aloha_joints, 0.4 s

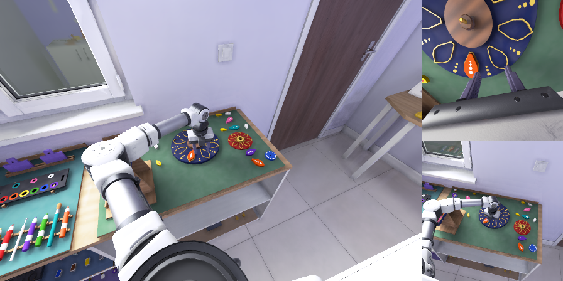R joints -29 88 98 88 92 81 128, 781 -152 829, 0 -1 -100, -13 -99 1, 53. Torso joints 647. Base. Camera 247 -26 1441, 67 -22 -71, -31 -95 0
[-0.498, 1.528, 1.718, 1.539, 1.605, 1.414, 2.227, 0.48, 0.647, 0.000, 0.000, 0.000]

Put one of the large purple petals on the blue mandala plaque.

[-0.308, 1.510, 1.694, 1.468, 1.614, 1.437, 1.336, 0.48, 0.647, 0.000, 0.000, 0.000]
